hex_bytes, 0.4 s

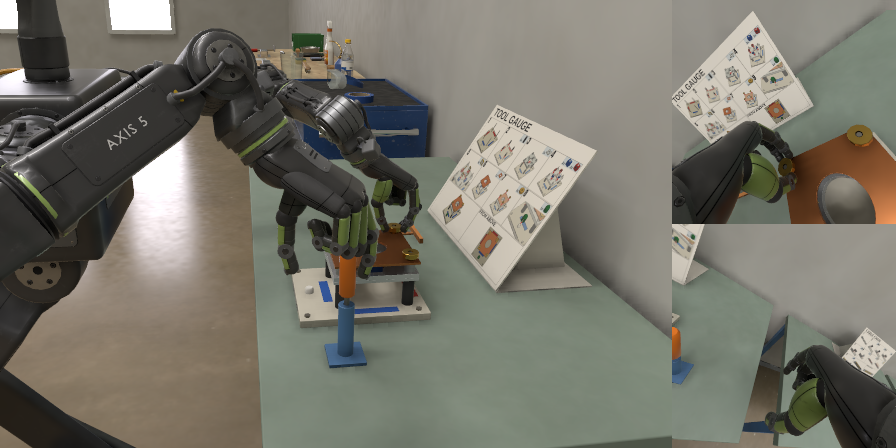R -4 270 555, 1 100 0, 99 -1 -12, 41, tips 15 9 124, 15 85 126, 7 44 74, -10 40 66, -22 39 60. L 114 403 999, 0 100 0, -95 0 -30, 20, tips 15 -29 124, 24 -62 125, 6 -66 125, -10 -41 64, -21 -39 58. Base. Camera 517, 1 37 93, 100 -2 0

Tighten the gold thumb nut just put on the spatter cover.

8008008008008008009408008008008008008008008008008008008008008008007DF8037F87FE7F5A8BF4B8017E07F78058167F78028117FC8007F97EB80D7F37D8800800800
